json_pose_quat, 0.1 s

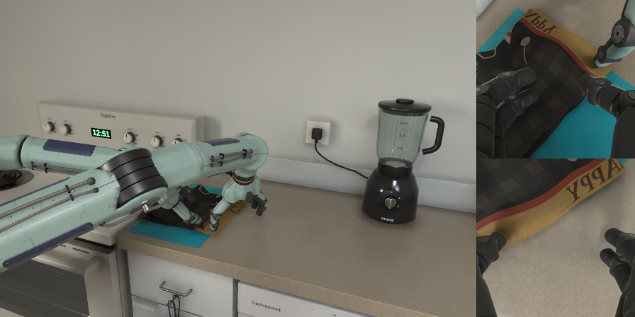R 816 -474 36, 38 26 -89, 78 -60 16, 130, tips 0 -77 177, 15 75 178, -15 75 178. L 761 -348 59, 68 -24 -69, -59 -74 -32, 55, tips 0 42 177, 15 -35 178, -15 -36 178. Camera -138 -862 569, 88 36 -32, 38 -93 1
{"right": {"position": [0.816, -0.474, 0.036], "rotation": [0.027, -0.864, -0.445, -0.236], "gripper": 0.130, "thumb": [0.000, -0.077, 0.177], "index": [0.015, 0.075, 0.178], "middle": [-0.015, 0.075, 0.178]}, "left": {"position": [0.761, -0.348, 0.059], "rotation": [0.024, -0.846, 0.362, -0.391], "gripper": 0.055, "thumb": [0.000, 0.042, 0.177], "index": [0.015, -0.035, 0.178], "middle": [-0.015, -0.036, 0.178]}}

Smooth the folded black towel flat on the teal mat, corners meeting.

{"right": {"position": [0.817, -0.474, 0.032], "rotation": [0.022, -0.863, -0.446, -0.237], "gripper": 0.132, "thumb": [0.000, -0.079, 0.177], "middle": [-0.015, 0.076, 0.178]}, "left": {"position": [0.771, -0.360, 0.065], "gripper": 0.051, "thumb": [0.000, 0.037, 0.177]}}
